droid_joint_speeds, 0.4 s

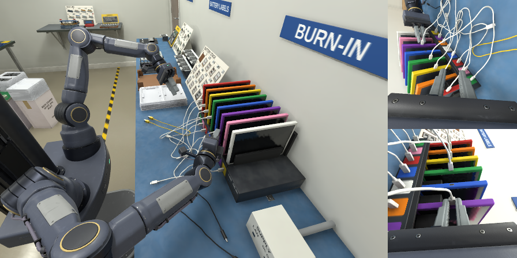R joints 42 59 58 87 52 26 -37, 656 -97 145, 58 82 0, 0 1 100, 11. L joints 46 24 50 88 11 55 16, 538 188 199, 36 -70 -62, -28 55 -79, 24. Torso joints 401. Base. Camera 432 -585 607, 20 74 -64, 97 -24 1

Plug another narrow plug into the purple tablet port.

[-0.04, 0.01, -0.03, -0.06, -0.02, 0.02, 0.03, 1.00, -0.01, 0.01, 0.00, -0.01, -0.01, 0.00, 0.00, 0.78, 0.000, 0.000, 0.000, 0.000]
